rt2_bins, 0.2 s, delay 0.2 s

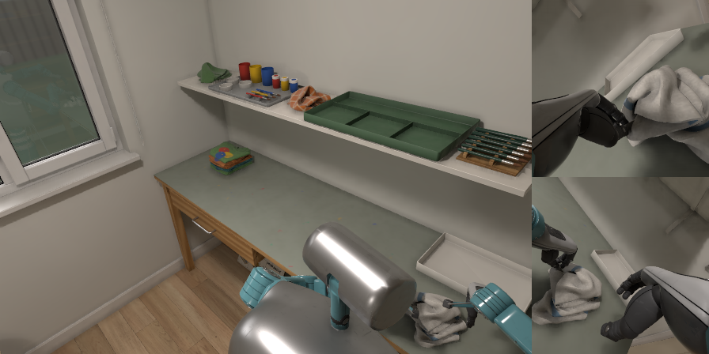R 517 -136 973, 8 3 -100, 94 33 9, 60, tips 15 10 125, 21 84 125, 4 84 125. L 530 52 848, 17 2 -99, -98 -11 -17, 0, tips 15 -46 122, 22 -57 126, 5 -47 121. Base. Camera -295 -289 1875, 54 66 -52, 73 -67 -9

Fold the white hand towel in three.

0 128 128 128 128 128 128 96 128 128 128 128 128 128 128 128 128 125 143 145 128 123 118 255 128 128 128 128 128 128 128 128 128 128 128 128
